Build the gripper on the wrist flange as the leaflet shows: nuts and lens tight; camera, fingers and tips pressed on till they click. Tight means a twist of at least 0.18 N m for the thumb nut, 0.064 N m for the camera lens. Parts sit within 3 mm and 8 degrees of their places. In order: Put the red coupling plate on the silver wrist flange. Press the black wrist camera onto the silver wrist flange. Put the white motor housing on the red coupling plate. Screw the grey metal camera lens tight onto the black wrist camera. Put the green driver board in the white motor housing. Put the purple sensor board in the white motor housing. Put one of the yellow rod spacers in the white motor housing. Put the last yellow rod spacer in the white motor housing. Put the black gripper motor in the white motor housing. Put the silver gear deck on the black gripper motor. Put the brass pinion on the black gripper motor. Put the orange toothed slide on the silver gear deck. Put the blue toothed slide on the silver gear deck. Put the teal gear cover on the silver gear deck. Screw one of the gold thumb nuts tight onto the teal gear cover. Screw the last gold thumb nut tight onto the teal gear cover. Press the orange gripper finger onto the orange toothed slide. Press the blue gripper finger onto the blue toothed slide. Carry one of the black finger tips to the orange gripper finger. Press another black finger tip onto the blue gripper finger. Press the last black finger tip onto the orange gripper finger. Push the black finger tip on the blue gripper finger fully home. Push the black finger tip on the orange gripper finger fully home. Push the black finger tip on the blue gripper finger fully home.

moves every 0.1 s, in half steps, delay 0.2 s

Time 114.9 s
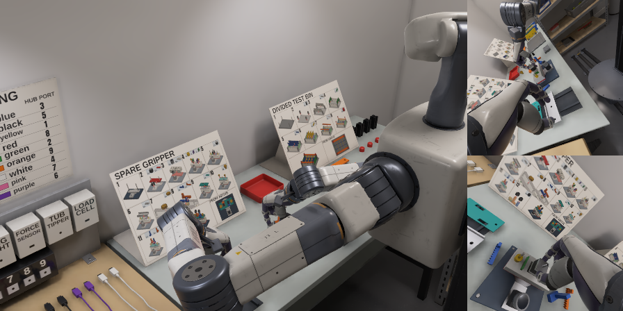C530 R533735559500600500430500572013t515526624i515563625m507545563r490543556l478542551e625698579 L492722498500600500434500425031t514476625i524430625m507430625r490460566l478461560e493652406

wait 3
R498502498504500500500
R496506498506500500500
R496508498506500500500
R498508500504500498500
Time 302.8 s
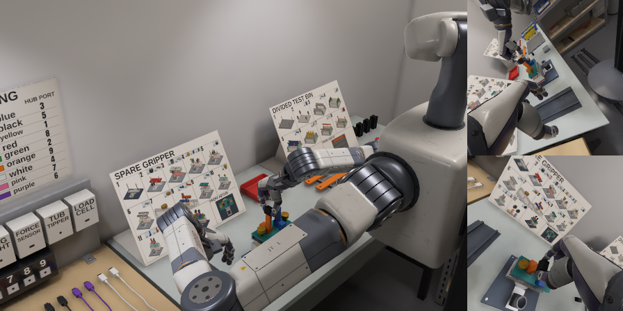C530 R529719556501600500433501574009t515528624i515561626m507545563r490542556l478542550e614689582 L492722497500600500434500425067t515494624i524412626m507412626r490460566l478461559e496661405

hold
hold
hold
hold
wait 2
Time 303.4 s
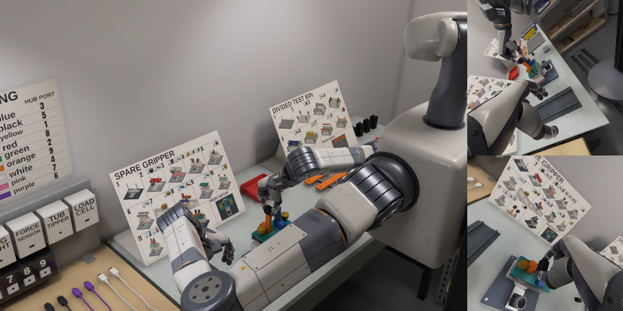C530 R529719556500600500433501574009t515529624i515560625m507545563r490542556l478542550e614689582 L492722497500600500434500425067t515494624i524412626m507412626r490460566l478461559e496661405

R500504500
R500506498
R500508498
R498508498
R500502500
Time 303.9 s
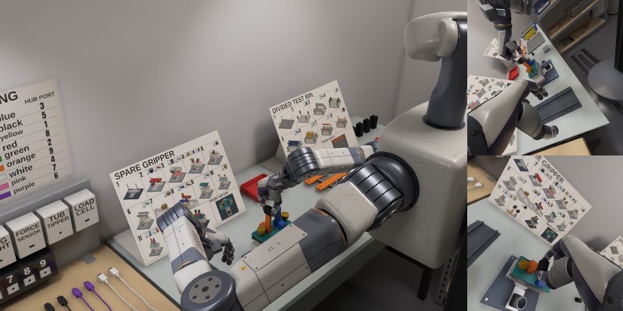C530 R529719556500600500433500574009t515529624i516560625m507545563r490542556l478542550e614689582 L492722497500600500434500425067t515494624i524412626m507412626r490460566l478461559e496661405

R500496502
R502494502
hold
R500498500
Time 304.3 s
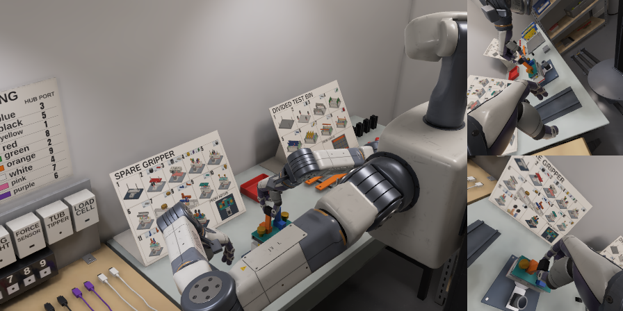C530 R529719555501600500433501574009t515529624i516560625m507545563r490542556l478542550e614689582 L492722497500600500434500425067t515494624i524412626m507412626r490460566l478461559e496661405

hold
hold
hold
hold
